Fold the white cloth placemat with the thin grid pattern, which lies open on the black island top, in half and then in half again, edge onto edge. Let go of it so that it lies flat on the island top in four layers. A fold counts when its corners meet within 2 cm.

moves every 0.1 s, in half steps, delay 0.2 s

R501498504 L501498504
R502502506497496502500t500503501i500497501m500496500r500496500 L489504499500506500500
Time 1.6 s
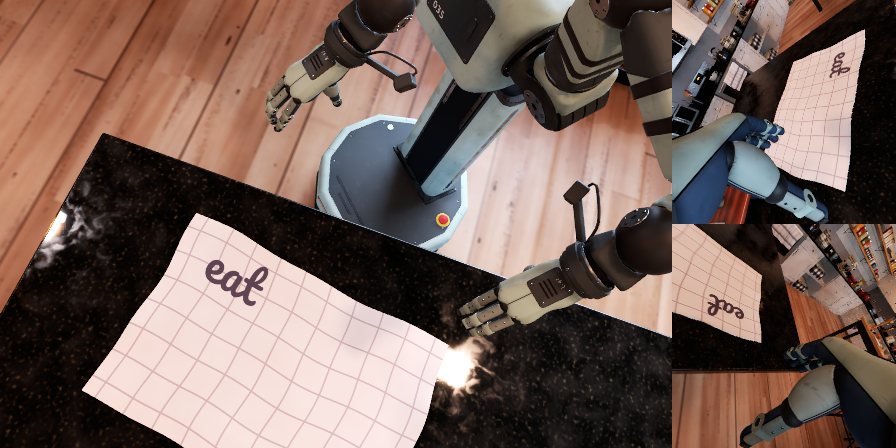C570 R511659348500600500410500455081t513490603i518589604m503590605r489590602e539588423 L575651278501600500589499545081t513510603i518411604m503411605r489410602e588582345

R502506509495488506500t500505501i500495501m500495500r500495500 L469514489500518500500
R500510510492482509500m500495500r500495500 L451522480500526500500
R499512511490478510500t500503501i500497500m500499500r500497500 L443526476498532501500
R499516516490476513500t500510502i500495501m500497500r500498500 L439528474498534501500
R501516517490476513500t500502500i500499500m500498500 L438530475500536503500e505526435
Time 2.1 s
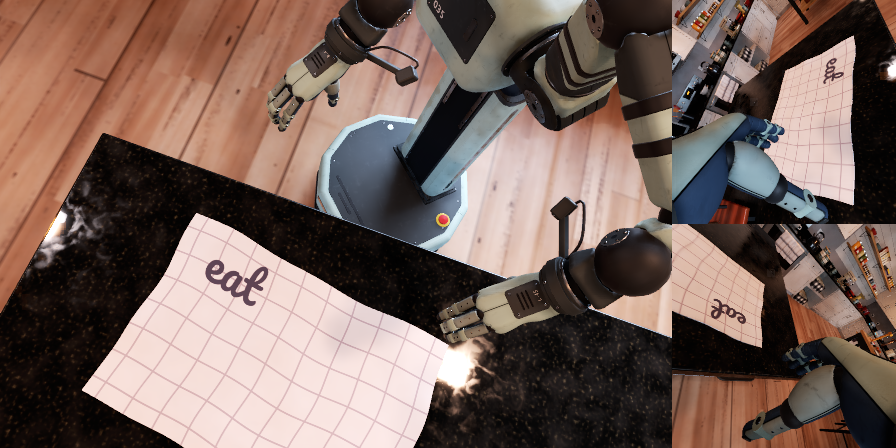C570 R511661349496600496415494447077t513494604i518584605m503585605r490585602e537587426 L568654274501600500594499533081t513510603i518411604m503411605r489410602e587583339

R502514516490476513500t500505501i500497501 L438528475500536503500e511528433
R502514516489476511500t500511501i500493501m500496500 L439526474498534501500e504536434
R501514517489476511500t500497499i500501499m500499500 L439528474498534501500e504542434
R498514517489476511500m500501500 L438530475500534500500e510548429
R499514516490476513500m500502500 L436528473500534500500
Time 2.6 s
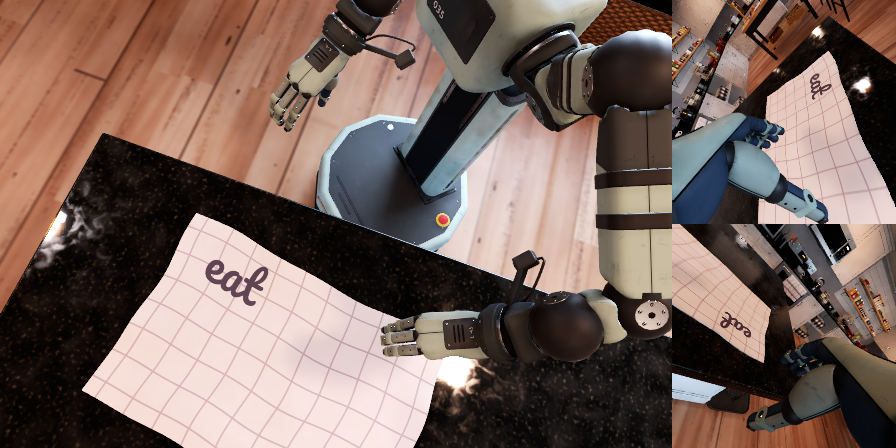C570 R511665352486598484430479431062t513504606i518577607m503581605r490583602e531587434 L552663266500600500600500501081t513510603i518411604m503411605r489410602e588590323

R501516514490476513500 L438528472498534501500e507570424
R501516514490476513500i500501500 L440528475500534503500e507582424
R499514516489478511500 L442526477500534503500e504602424
R498514514490478510500 L447524478498532501500e499616430
R498514514492480509500 L457520480497528502500
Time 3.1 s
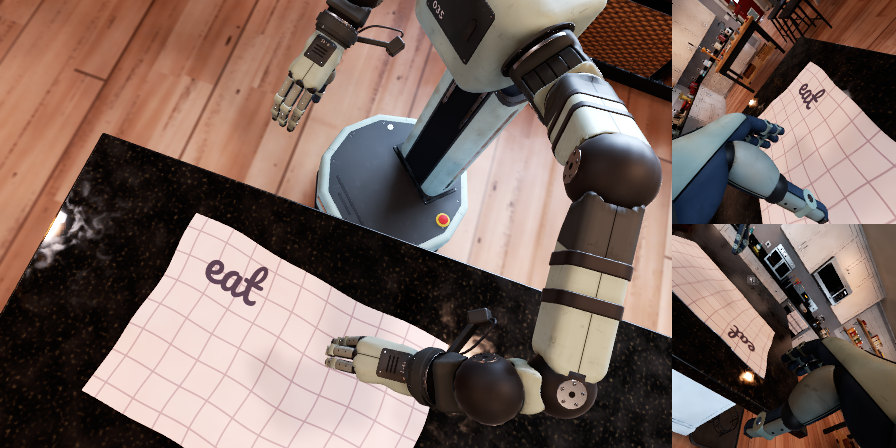C570 R510669355480594472450465421074t513496604i518583605m503583605r490583602e523589441 L535671259500600501595500469081t513510603i518411604m503411605r489410602e590607304

R499512511492482509500 L461514482497524502500
R500516513490482510500 L461516485497524502500e471582485
R500520513489480511500 L464516490500522503500e463562498
R497516512492486509500 L478510502501514502500e472534504
R498506507495494504500 Le488512501
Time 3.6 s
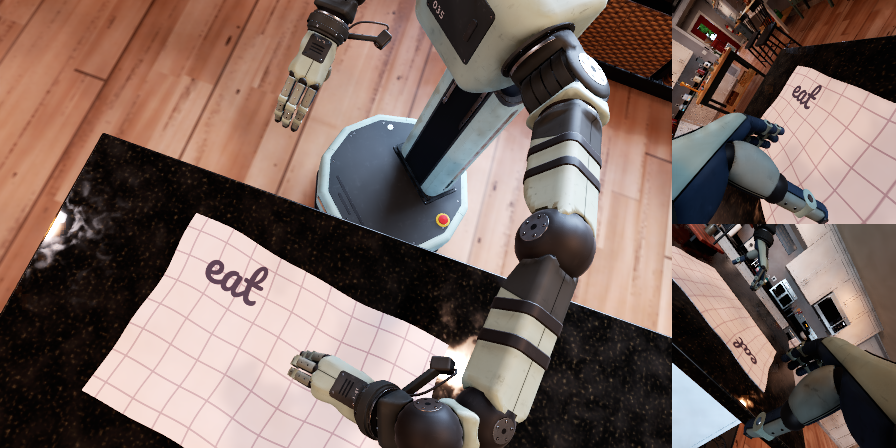C570 R510674357478589460468455417074t513496604i518583605m503583605r490583602e512596449 L523677253500600500585500447081t513510603i518411604m503411605r489410602e587632292

hold
L505496504
hold
hold
R499500506 L498498507
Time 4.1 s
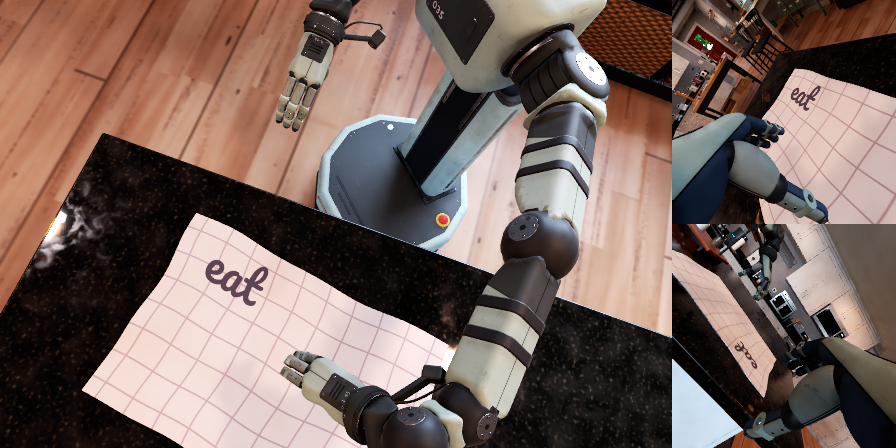C570 R509675357477587457473452417074t513496604i518583605m503583605r490583602e507602452 L521678253499600501582501443081t513510603i518411604m503411605r489410602e584636293

R501498507 L500496510
L501496512
hold
hold
R500498503
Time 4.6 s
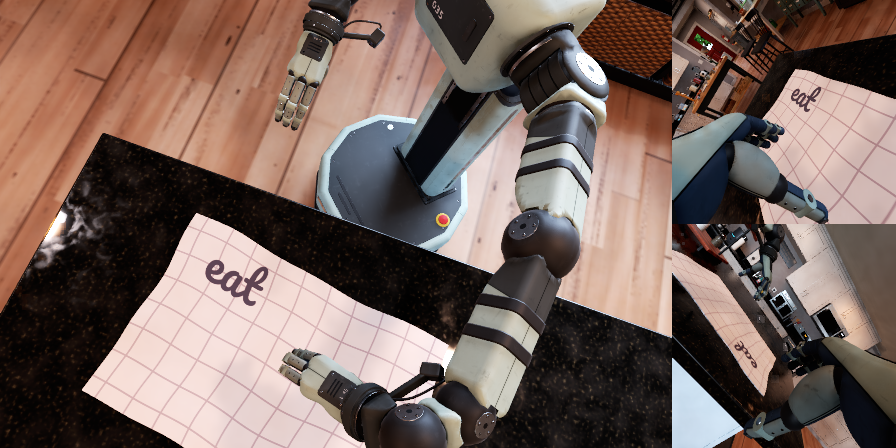C570 R509675358477587457473452417074t513496604i518583605m503583605r490583602e507602453 L521678254499600500582501443081t513510603i518411604m503411605r489410602e584635293

hold
R498510507494500502500 L491506507498500501500
R497530510484500505500 L476522511497500502500
R494542512478498507500 L463532514494500502500
R490544513478500507500e430630531 L458534515494500502500
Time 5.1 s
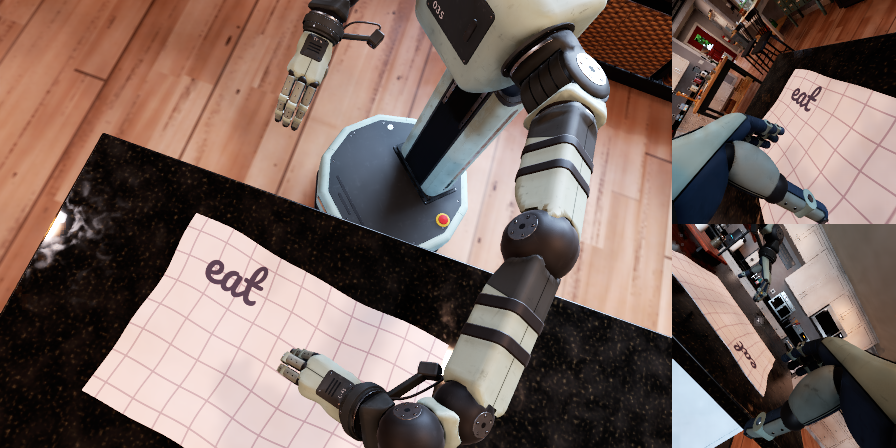C570 R509676358476586454474449418074t513496604i518583605m503583605r490583602e506603453 L519679254499600500582501443081t513510603i518411604m503411605r489410602e584636293

R488542514479500506500 L463530514494500502500
R491544512478500507500 L468532515495500504500
R491546512473500508500 L471534512495500504500
R492550509473502508500 L474536512
R494548505475502510500 L480532510
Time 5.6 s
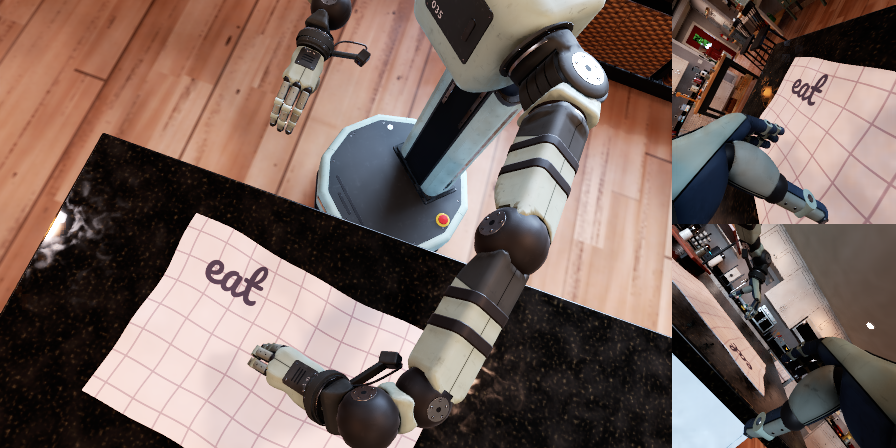C570 R507688360472574439478433429074t513496604i518583605m503583605r490583602e490636460 L509688256497600495582500443081t513510603i518411604m503411605r489410602e578640295

R498544501477500510500 L489528509498500501500
R501538502481500508500 L495524509
R504526502485500504500 L499516508
L501506507
hold
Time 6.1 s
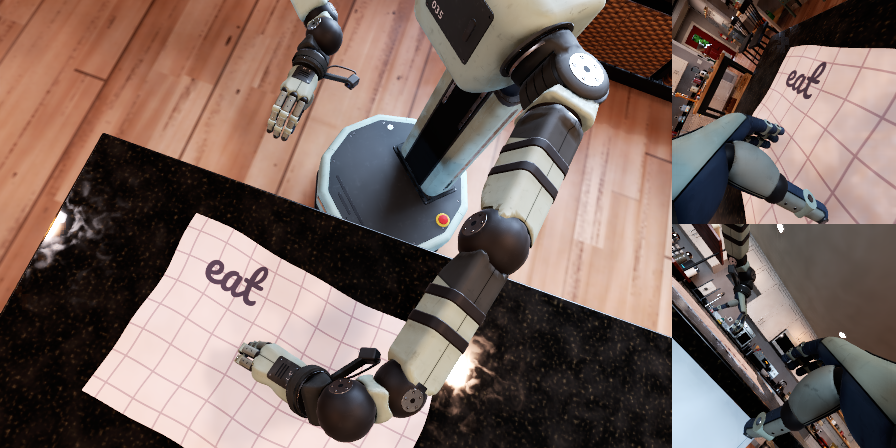C570 R505700361467559426482419444074t513496604i518583605m503583605r490583602e491667459 L504697258496600494582500443081t513510603i518411604m503411605r489410602e574646296

R501498502498500501500
hold
hold
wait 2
R504498502 L507496502
hold
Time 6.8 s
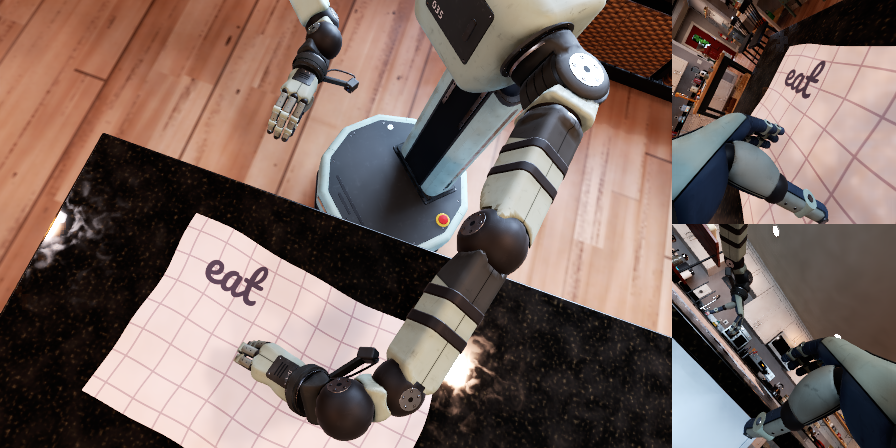C570 R505700360467557425483418446074t513496604i518583605m503583605r490583602e492670459 L504697258496600494582500443081t513510603i518411604m503411605r489410602e574646296

hold
hold
L502516509
L502534509
L503540508
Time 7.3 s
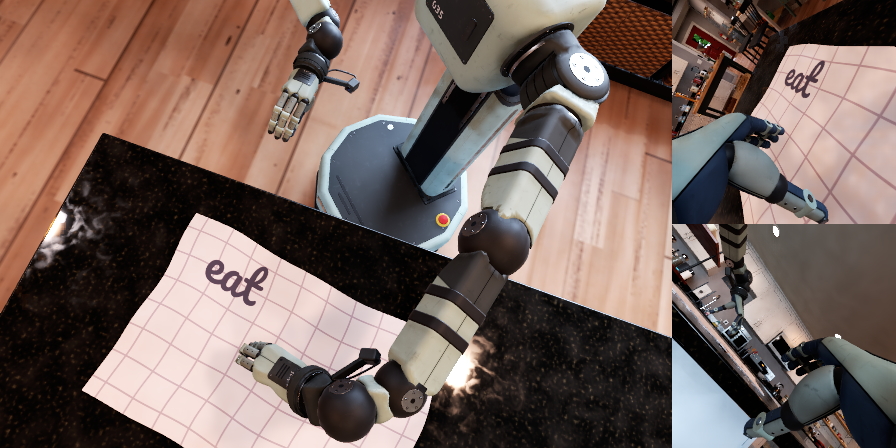C570 R505700360467557425483418446074t513496604i518583605m503583605r490583602e492670459 L505697257496600494582500443081t513510603i518411604m503411605r489410602e574646296

L502532506
L501522504
R502498503 L501516504
L504512505
hold
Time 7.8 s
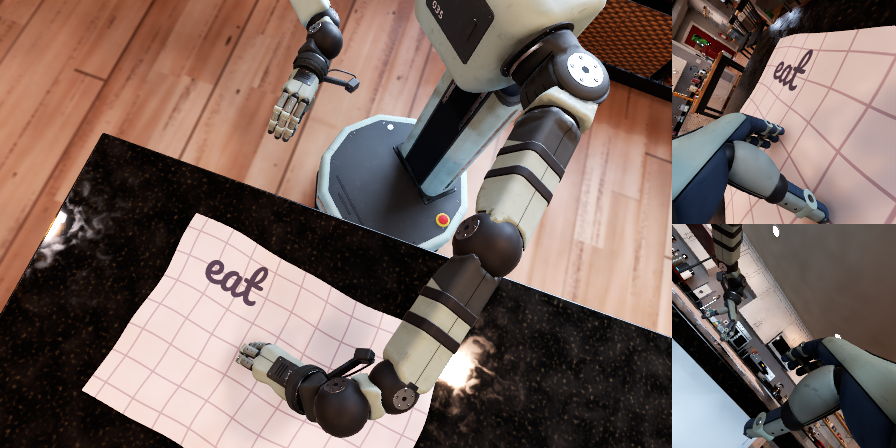C570 R506700360467557425483418446074t513496604i518583605m503583605r490583602e492670459 L504705258496600494582500443081t513511603i518411604m504411605r489410602e574650296

hold
Lm500499500
hold
L505508504
L505506504t500498501
hold
Li500499500
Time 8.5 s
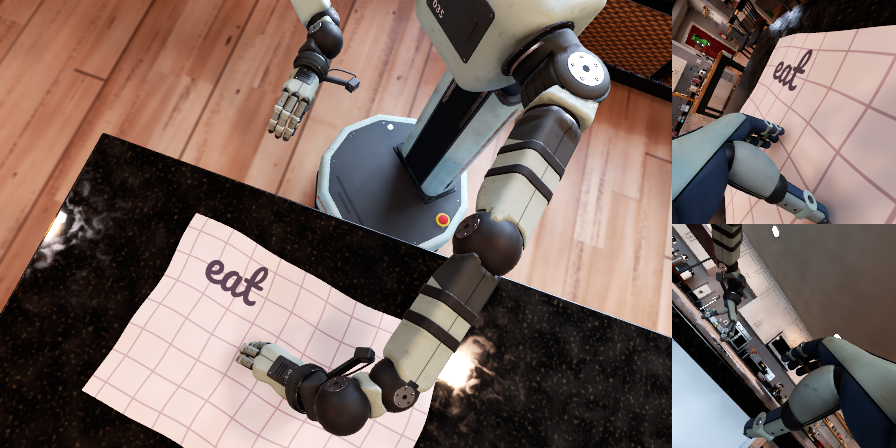C570 R506700361467557425483418446074t513496604i518583605m503583605r490583602e492670458 L504705258496600494582500443081t513511603i517411604m503411605r489410602e574651296

Lm500499500
hold
Lt500497501i500501500m500502500r500502500
Lt500495501i500505501m500505500r500505500
Lr500505500
Li500505500m500505500r500505500
L505506504t500493501m500505500r500505500
Lt500491501i500504500m500505500r500505500
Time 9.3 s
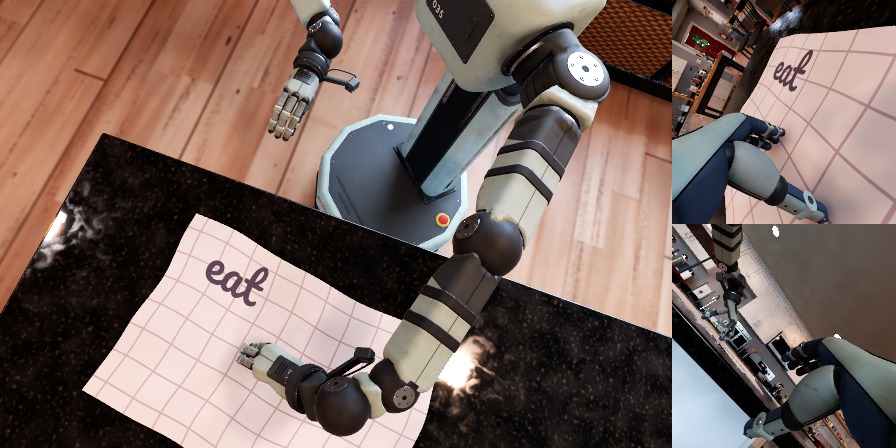C570 R506700361467557425483418446074t513496604i518583605m503583605r490583602e492670459 L504705258495600494582500443081t512510603i517414605m503414605r490414602e574650296

Li500506500m500505500r500505500
Lt501491501i500508501m500505500r500505500
Lt501493501m500505501r500505500
Lt501495500i500507500m500505500r500505500
Lt501498500m500505500r500505500
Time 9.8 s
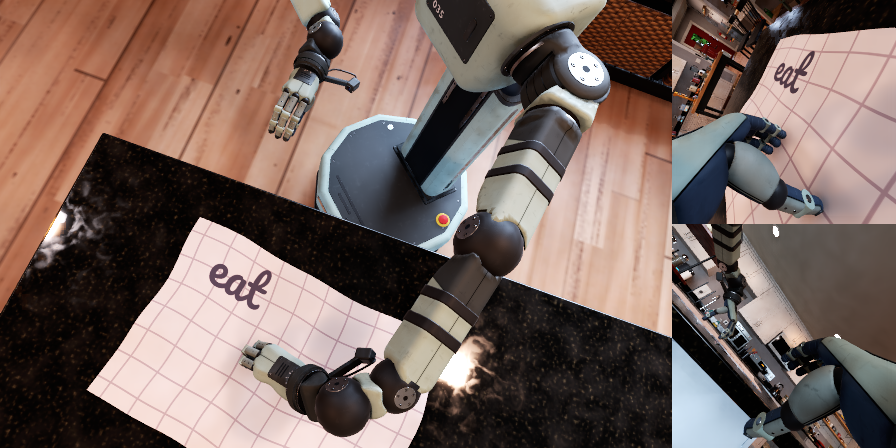C570 R506700361467557425483418446074t513496604i518583605m503583605r490583602e492670458 L505705258496600494582500443072t512504604i517419605m503421605r490422602e574650296

Li500506501m500505500r500505500
Li501507501m500505500r500505500
Lm500505500r500505500
Li500505500m500505500r500505500
Lm500505500r500505500
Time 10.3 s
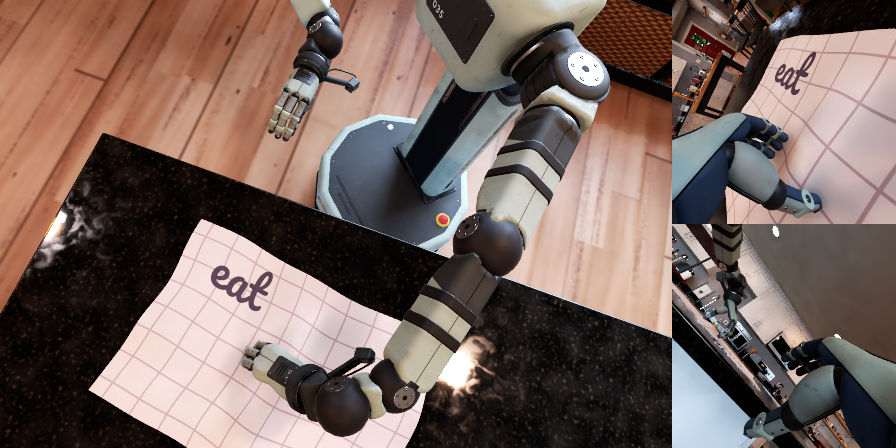C570 R506700361467557425483418446074t513496604i518583605m503583605r490583602e492670458 L504705258496600494582500443064t512502604i517424605m503427605r490429602e574650296

Li500505500m500505500r500505500
Li500505500m500505500r500505500
Lt501499501i500505500m500505500r500505500
Li500505500m500505500r500505500
Li500506500m500505500r500505500
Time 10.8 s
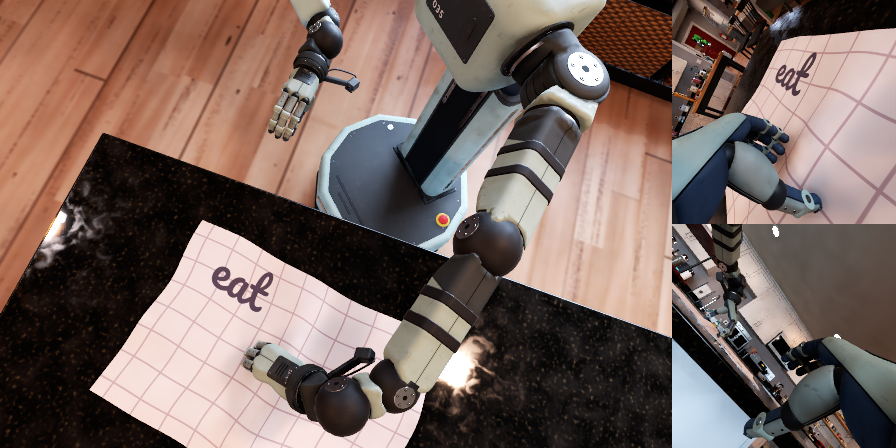C570 R506700361467557425483418446074t513496604i518583605m503583605r490583602e492670458 L504705258495600494582500443060t512502604i517426605m503434605r490437602e574650296

Li500506500m500505500r500505500
Lt501499500m500505500r500505500
Li500505500m500505500r500505500
Lm500505500r500505500
Lt501499500i500505500m500505500r500505500
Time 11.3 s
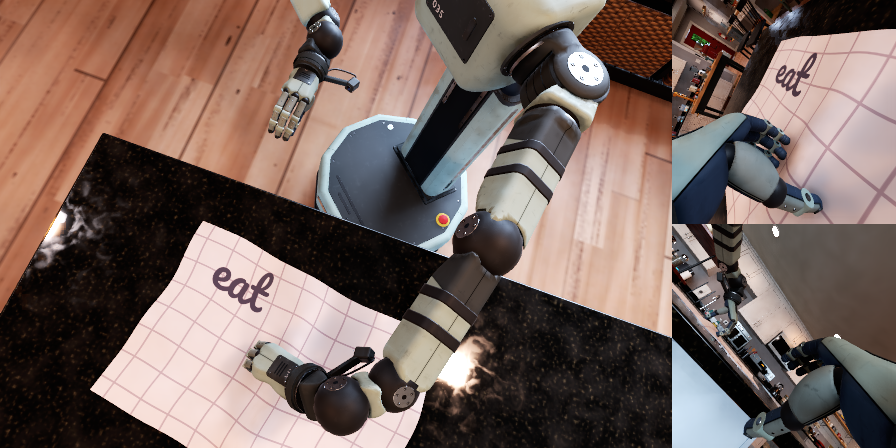C570 R506700361467557425483418446074t513496604i518583605m503583605r490583602e492670458 L504705258496600493582500443054t512503604i517430605m503442605r490445602e574650296

Li501505500m500506499r500505500
Li501505500m500506499r500505500
Li500505500m500506500r500505500
Li500505500m500505500r500505500
Li500505500m500506500r500505500
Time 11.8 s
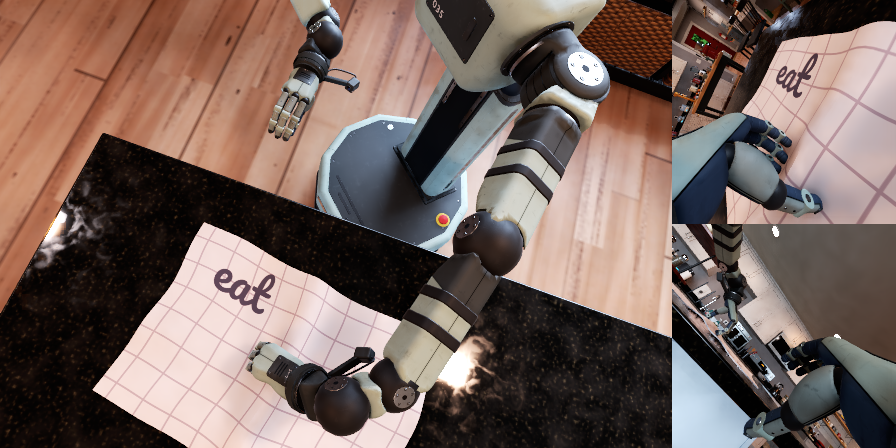C570 R506700361467557425483418446074t513496604i518583605m503583605r490583602e492670458 L504705258496600494582500443049t512503604i518434605m503448605r490452602e574650296

Li500505500m500506500r500505500
Li500505500m500506500r500505500
Li500505500m500506499
Li500505500m500506499
Li500505500m500506500
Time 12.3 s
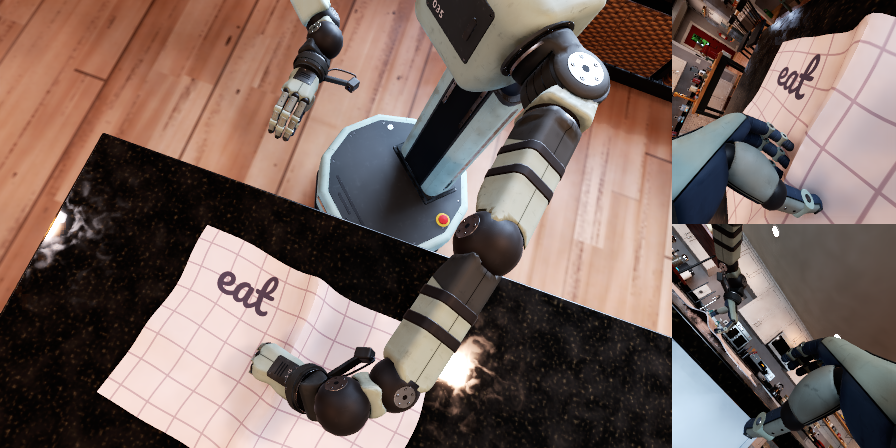C570 R506700361467557425483418446074t513496604i518583605m503583605r490583602e492670458 L504705258496600493582500443042t512503604i517441605m503455606r490460603e574650296

Li500505500
Li500506500m500501500
Li500506500
Li500506500
Li500508499
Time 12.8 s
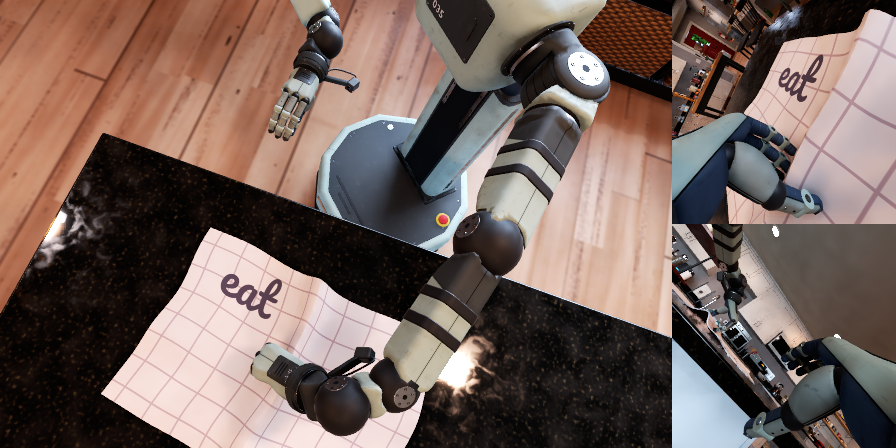C570 R506700361467557425483418446074t513496604i518583605m503583605r490583602e492670458 L504704258496600493582500443036t512503604i517448606m503461606r490462602e574650296

Lt501490501i500506497m500503498
Lt502474500i499513494m501508496
Lt503460496i499518491m502511494
Lt504459491i499518491m502509494
Lt504465487i498518492m501506496
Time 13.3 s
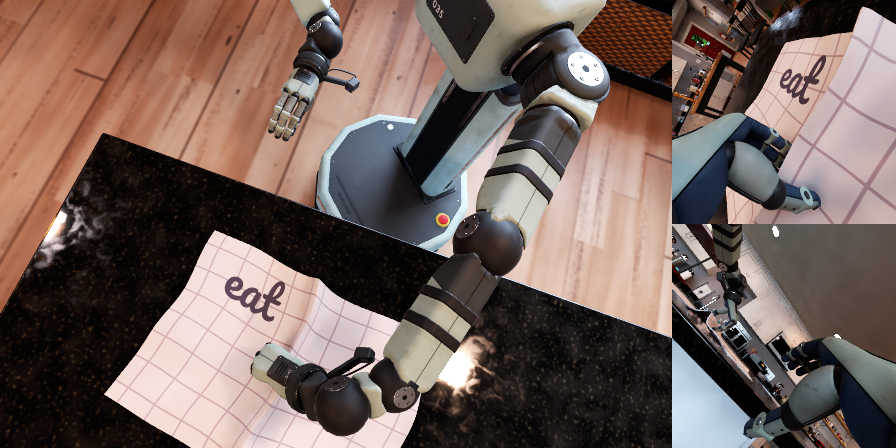C570 R506700361467557425483418446074t513496604i518583605m503583605r490583602e492670458 L505705258496600494582500443025t512497605i517457604m503463604r490462602e574650296

Lt504469487m501505497
Lt504469487
Lt505468487
Lt505467486
hold
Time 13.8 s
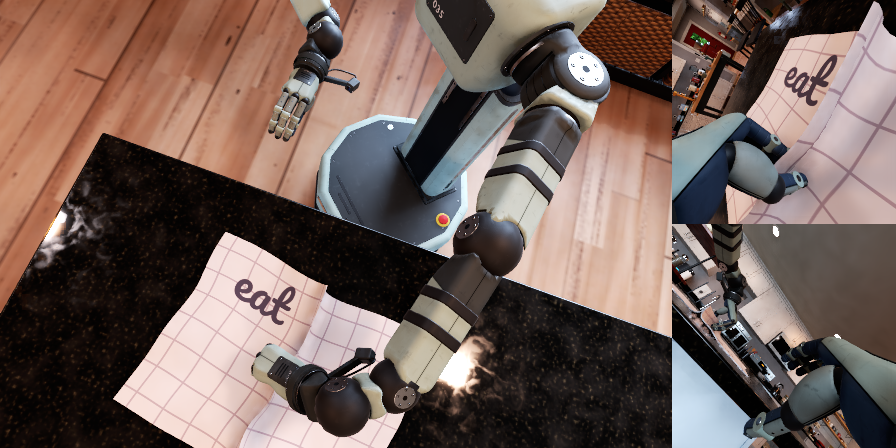C570 R506700360467557425483418446074t513496604i518583605m503583605r490583602e492670458 L505705258496600493582499443001t512481604i517467602m504467602r490462602e574650296

Lt505467486
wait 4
L502492506
L502476509
L503458510501498502500
L506442511
L506430518500494500500
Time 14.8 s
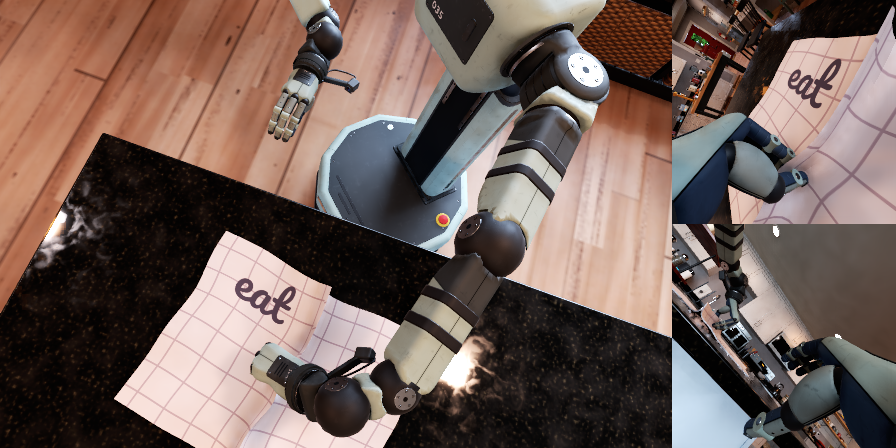C570 R505700360467557425482418446074t513496604i518583605m503583605r490583602e492670459 L504702258496600494582500443000t512480604i517467602m504467603r490462602e574649296

L504420525500492500500
L505416529501490502500
L503414530501490502500
L503412533501490502500
L501410534501488502500
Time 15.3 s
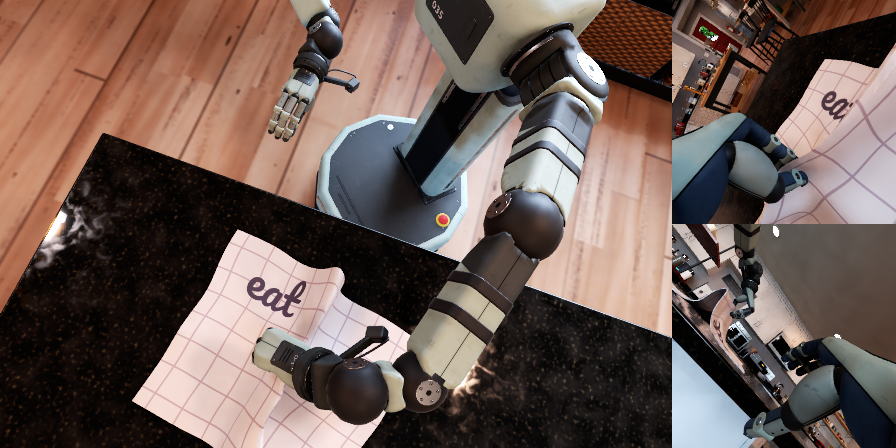C570 R506700360467557425483418446074t513496604i518583605m503583605r490583602e492670459 L505683262496600494586501449000t512479604i517467602m504467603r490462602e577631297

L498410537501488502500
L494412538501490502500
L492416539501490502500
L486418541500490500500
L473432544500494500500
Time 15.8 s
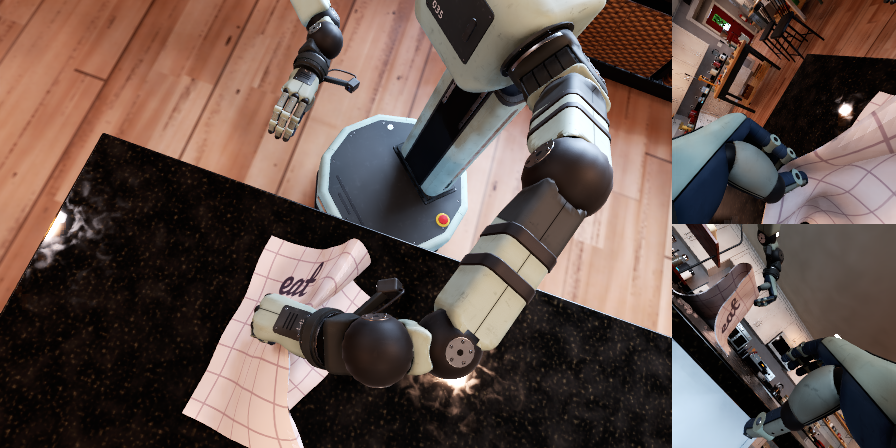C570 R506700360467557425483418446074t513496604i518583605m503583605r490583602e492670458 L504661270494600495591503458000t512479604i517467602m504467603r490462602e580612305

L457448546
L450464544
L449472539
L457478533
L466482529
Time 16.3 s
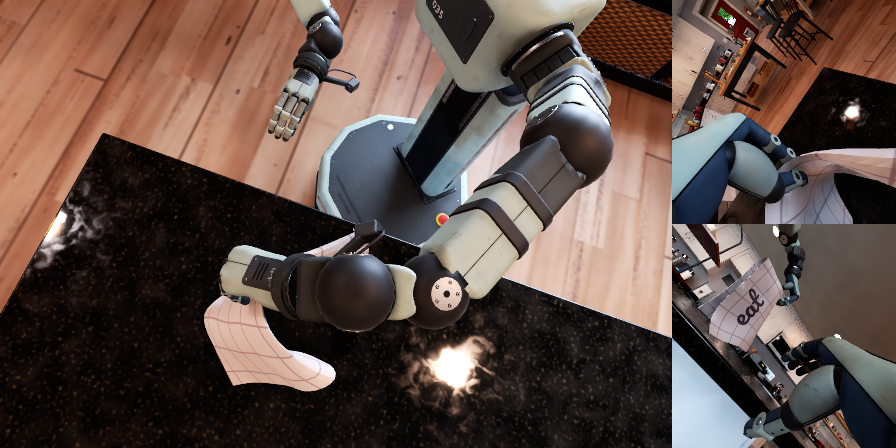C570 R505700360467557425482418446074t513496604i518583605m503583605r490583602e492670458 L494647281495600495592503462000t512479604i517467602m504467603r490462602e578606311

L482488519
hold
hold
hold
L504498505
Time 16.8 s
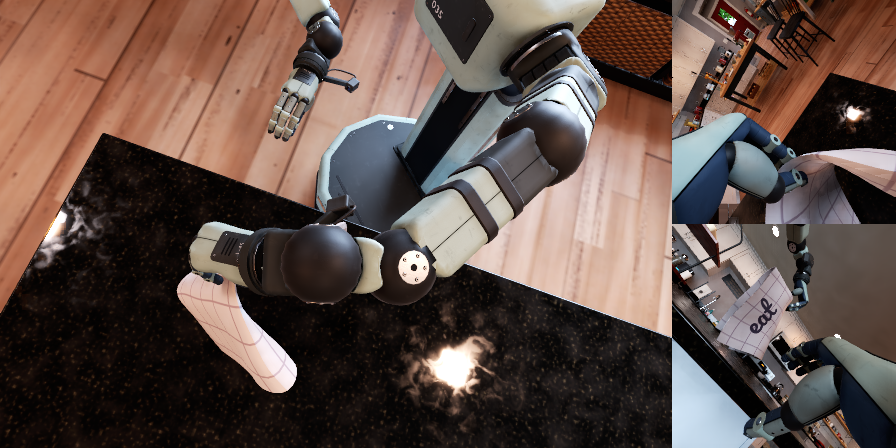C570 R505700360467557425483418446074t513496604i518583605m503583605r490583602e492670458 L488644285495600495592503462000t512479604i517467602m504467603r490462602e572608313

L504498505500498500500
hold
hold
hold
hold
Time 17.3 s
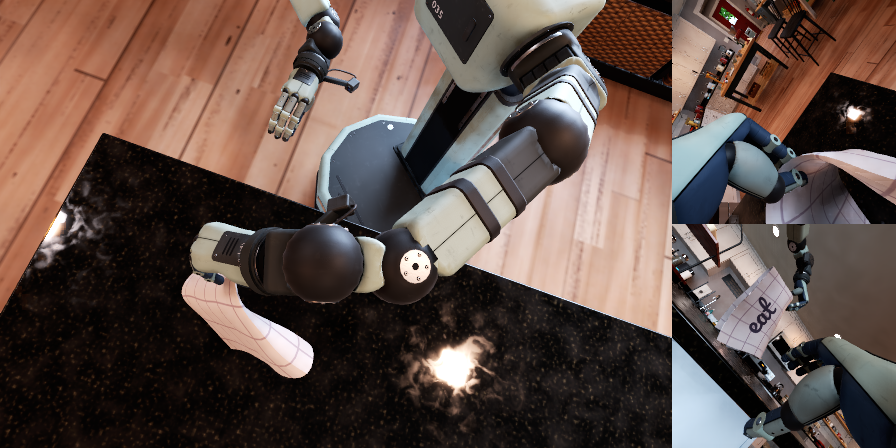C570 R506700360467557425483418446074t513496604i518583605m503583605r490583602e492670459 L488644285494600495593503463000t512479604i517467602m504467603r490462602e573608313

hold
hold
hold
L502498503
hold
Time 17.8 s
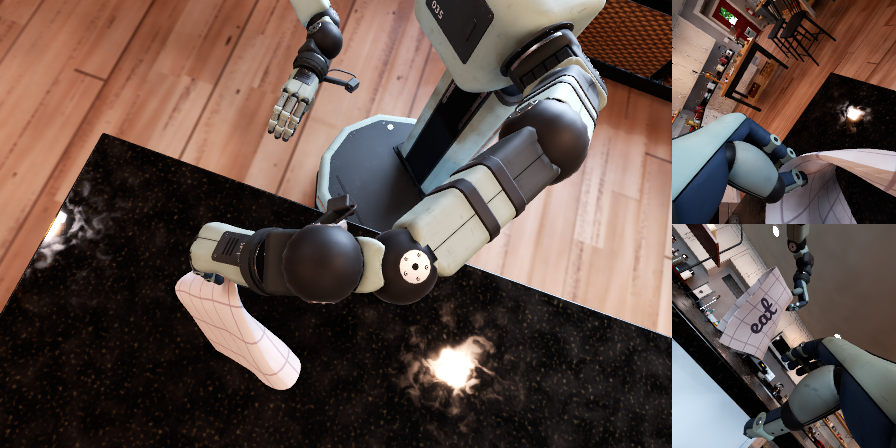C570 R505700360467557425483418446074t513496604i518583605m503583605r490583602e492670459 L488644285495600495593503463000t512479604i517467602m504467603r490462602e573608313

hold
hold
hold
hold
hold
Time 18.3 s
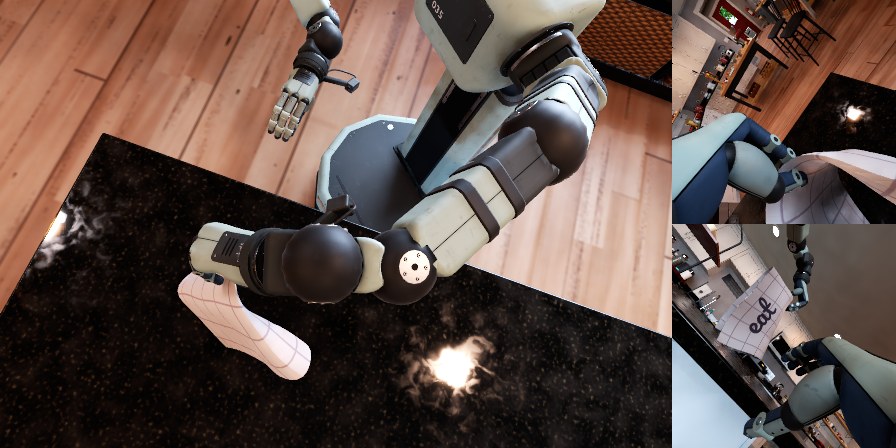C570 R505700360467557425483418446074t513496604i518583605m503583605r490583602e492670458 L488644285495600495593503463000t512479604i517467602m504467603r490462602e573608313

hold
hold
hold
hold
hold
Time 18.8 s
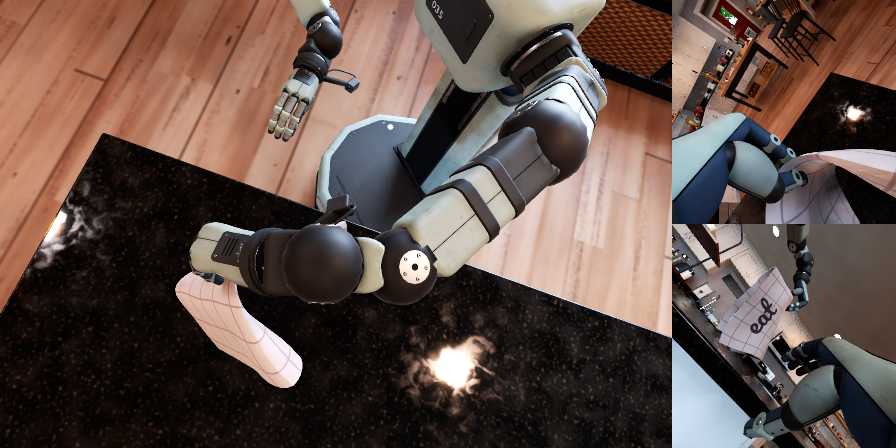C570 R506700360467557425483418446074t513496604i518583605m503583605r490583602e492670458 L488644285495600495593503463000t512479604i517467602m504467603r490462602e573608313

hold
hold
hold
hold
hold
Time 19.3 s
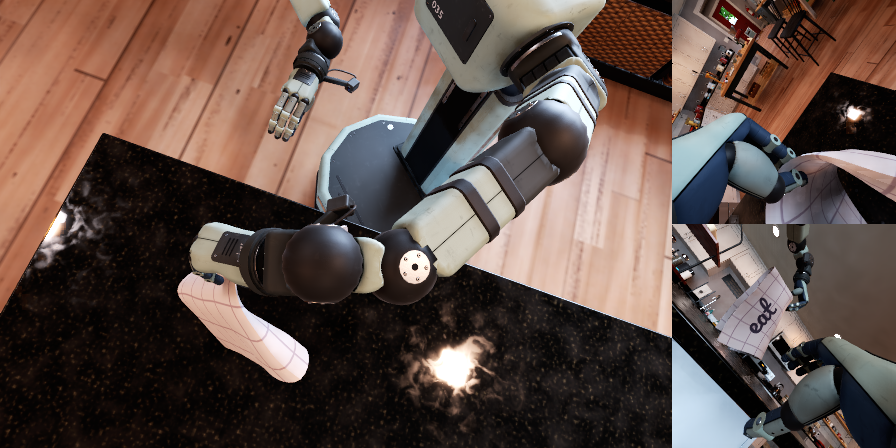C570 R506700360467557425483418446074t513496604i518583605m503583605r490583602e492670458 L488644285495600495593503463000t512479604i517467602m504467603r490462602e573608313

hold
hold
hold
hold
hold
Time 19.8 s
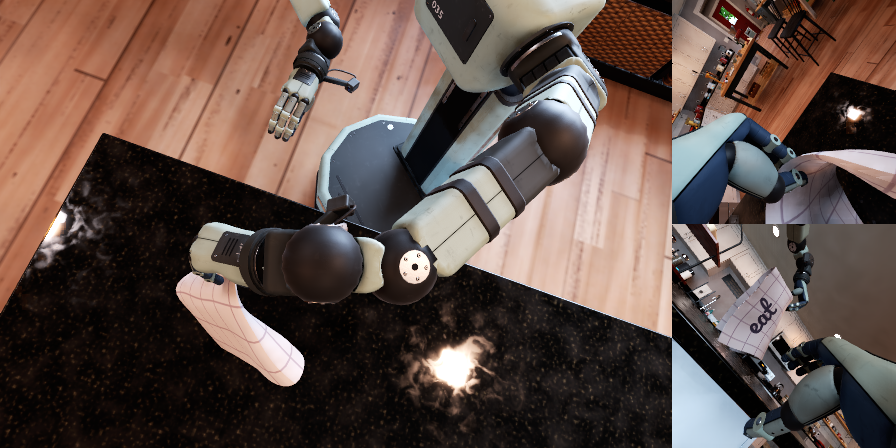C570 R506700360467557425483418446074t513496604i518583605m503583605r490583602e492670458 L488644285495600495593503463000t512479604i517467602m504467603r490462602e573608313

hold
hold
hold
hold
hold
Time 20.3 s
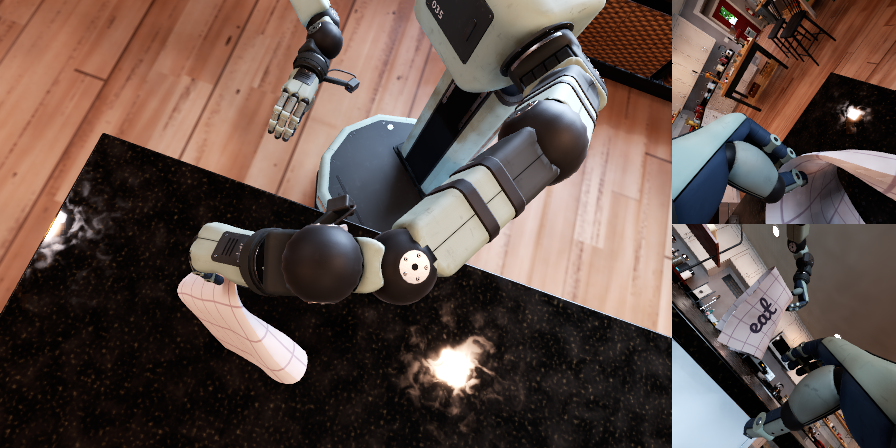C570 R506700360467557425483418446074t513496604i518583605m503583605r490583602e492670458 L488644285495600495593503463000t512479604i517467602m504467603r490462602e573608313

hold
hold
hold
hold
hold
hold
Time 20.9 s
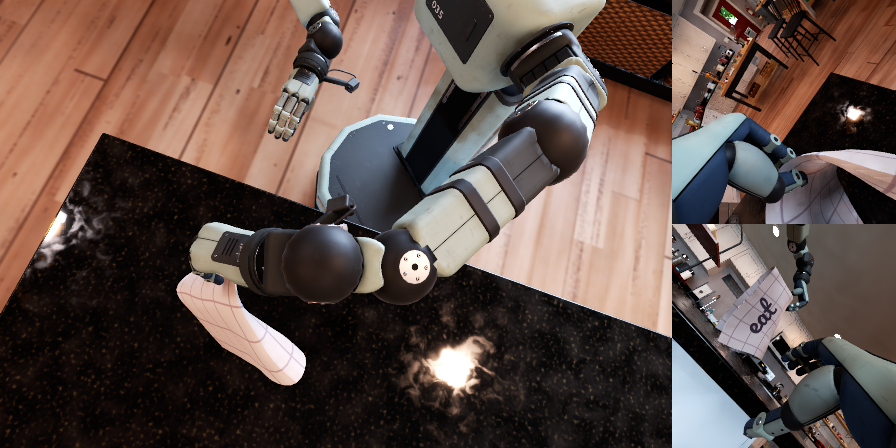C570 R506700360467557425483418446074t513496604i518583605m503583605r490583602e492670458 L488644285495600495593503463000t512479604i517467602m504467603r490462602e573608313

hold
L522502496501500504500
L543506490503500508500
L562508482503500510500
L570510479503500510500
L576516477506500511500e547480492
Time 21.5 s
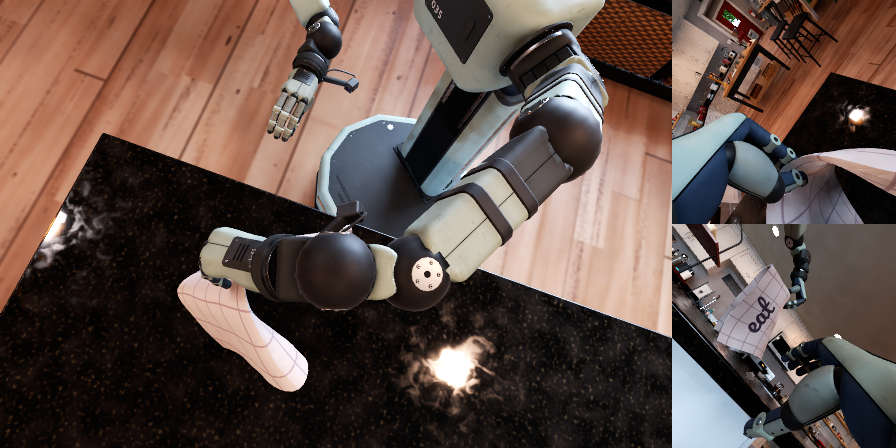C570 R505700360467557425482418446074t513496604i518583605m503583605r490583602e492670458 L491645284492600496593506463000t512479604i517467602m504467603r490462602e577605313

L580524473506500511500e547486489
L585528472503500510500
L583528473503500510500
L583528473505502509500t505467486i498514491
L580532473505502509500
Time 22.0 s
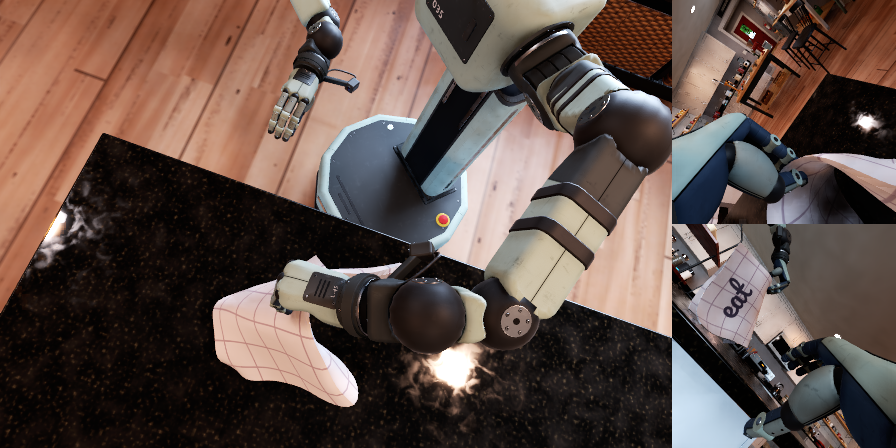C570 R505700360467557425483418446074t513496604i518583605m503583605r490583602e492670459 L511650277482598499591517463000t512479604i517467602m504467603r490462602e591598311

L578538473503500508500
L574544475503500508500
L574548478503500508500
L571550478503500508500
L567548479502500506500
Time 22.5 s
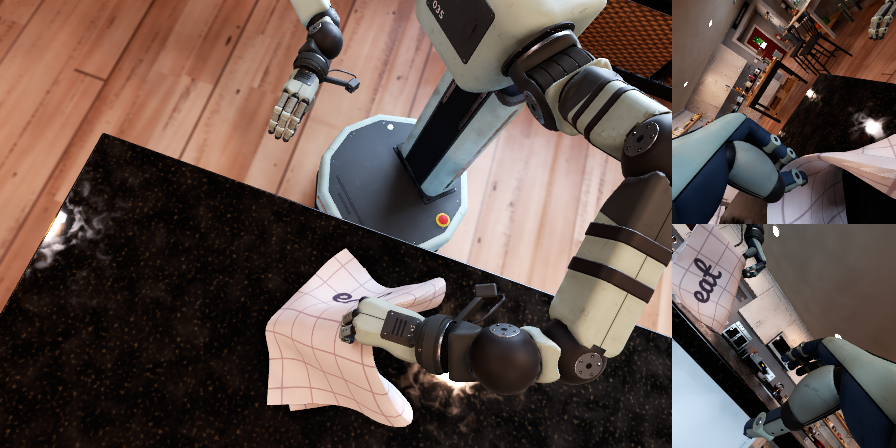C570 R506700360467557425483418446074t513496604i518583605m503583605r490583602e492670458 L531660269473596503589526463000t512479604i517467602m504466603r490462602e603600306

L564546481504500505500
L558540483502500503500
L549534485501500504500
L528520494
hold
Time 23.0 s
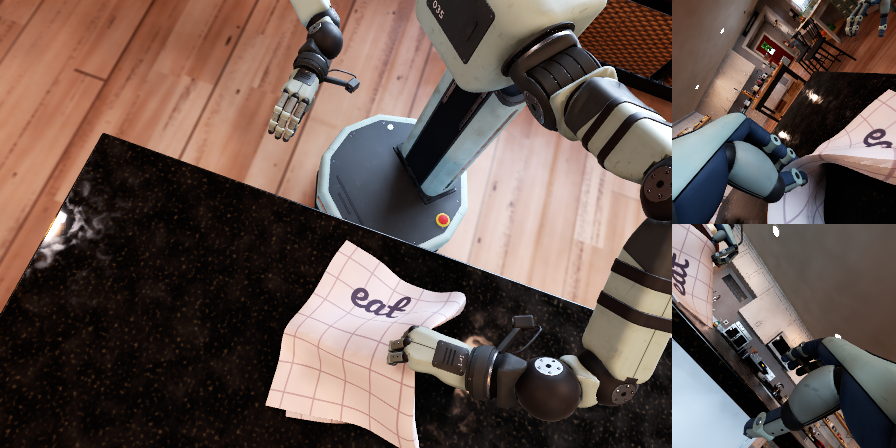C570 R506700360467557425483418446074t513496604i518583605m503583605r490583602e492670459 L548673263467594506588533464000t512479604i517467602m504466603r490462602e613607300

L501498504
hold
hold
hold
L501498502
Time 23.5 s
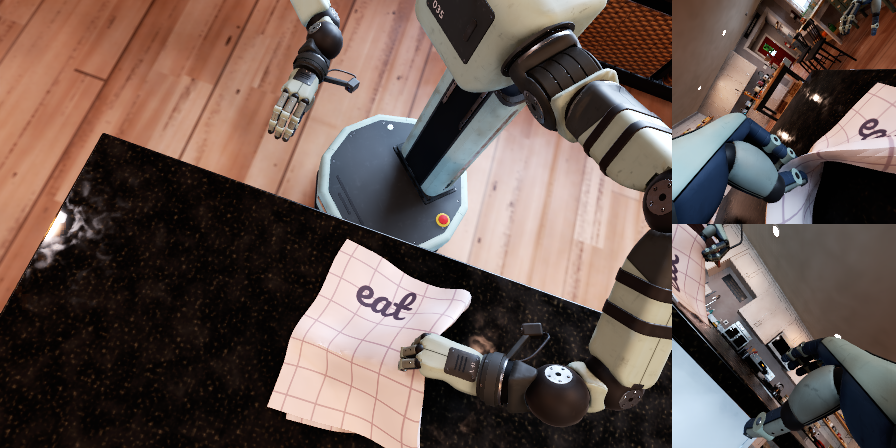C570 R505700360467557425483418446074t513496604i518583605m503583605r490583602e492670459 L552676262466594506587534464000t512479604i517467602m504466603r490462602e615609298

L500498500
hold
hold
hold
hold
R482498516502500499500 L487478513499498496500
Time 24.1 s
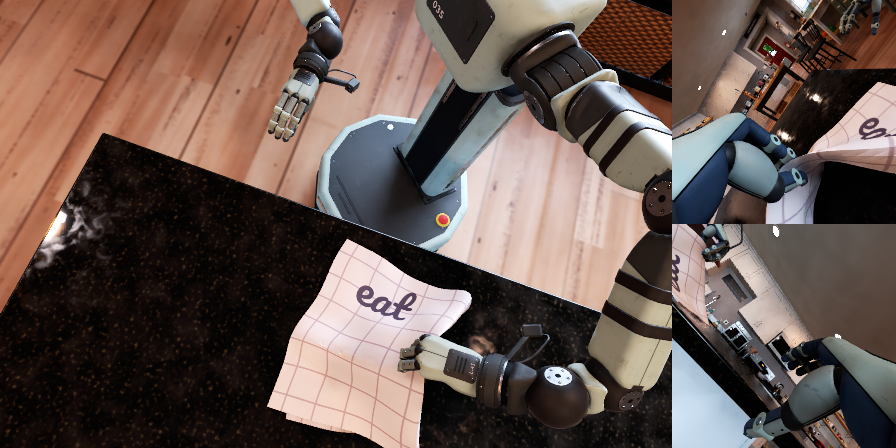C570 R506700360467557425483418446074t513496604i518583605m503583605r490583602e492670459 L552676262466594506587534464000t512479604i517467602m504466603r490462602e615610298

R463498531 L472460522497494492500
R446498544503500500500 L459444532496492488500
R438500551504500499500 L453436537495492486500
R434500551 L448432538493492485500
R431500551504500499500 L447430539495490484500
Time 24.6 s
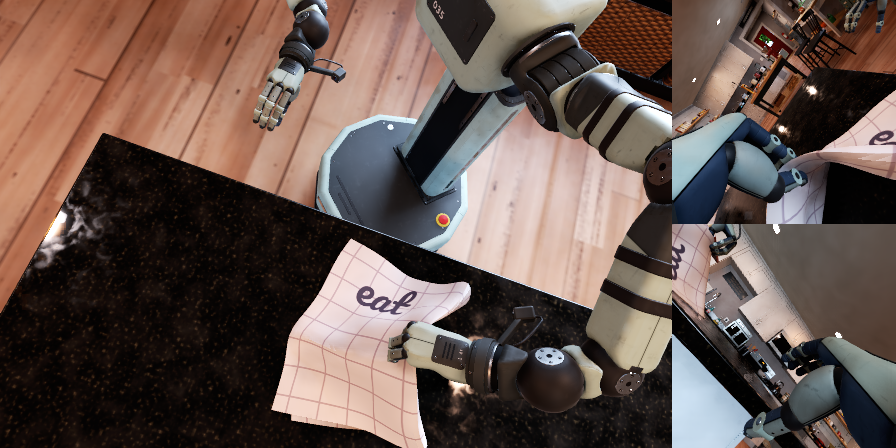C570 R497700367467558426482419444074t513496604i518583605m503583605r490583602e491664466 L545668266472596503591527467000t512479604i517467602m504466603r490462602e610602303

R431500551 L445434540495488484500
R434502549 L443442541496486485500
R440504544 L445452540499478486500
R448506538 L448462540502470486500
R453506534498502501500 L449470542503466488500
